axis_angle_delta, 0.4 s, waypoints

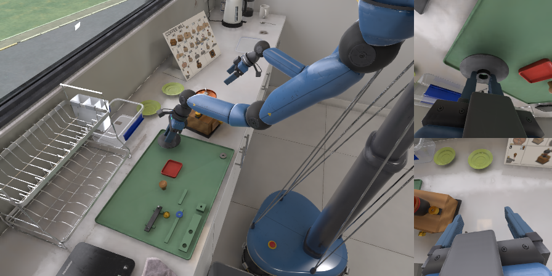R 621 -206 1002, 61 24 -75, 36 -93 0, 94. L 670 252 912, 33 31 -89, -68 73 0, 29. Base. Camera 91 845 1737, 37 -59 -71, -84 -54 1

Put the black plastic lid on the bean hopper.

right position: 0.0 0.0 0.0
left position: -1.0 -6.6 12.9; rotation: -0.01 -0.07 1.00 1.4; gripper: 0.1
base: 0.0 0.0 0.0
